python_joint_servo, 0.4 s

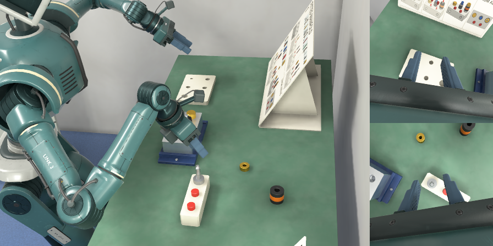R joints 44 52 -25 121 -117 100 15, 469 -262 1010, 43 13 -89, 46 -88 9, 44. L joints 75 79 -73 136 -132 63 59, 468 274 1030, 76 -8 -65, -11 -99 0, 38. Torso joints 388. Base. Camera 460 -1264 1799, -1 82 -58, 100 -4 -8
right.servo_j([0.765, 0.909, -0.443, 2.109, -2.043, 1.747, 0.263])
right.gripper.move(0.044)
left.servo_j([1.303, 1.376, -1.276, 2.368, -2.300, 1.106, 1.032])
left.gripper.move(0.038)
torso.move(0.388)
base.move(0.000, 0.000, 0.000)

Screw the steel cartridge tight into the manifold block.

right.servo_j([0.989, 0.900, -0.690, 1.942, -1.891, 1.841, 0.092])
left.servo_j([1.305, 1.376, -1.275, 2.368, -2.297, 1.106, 1.030])
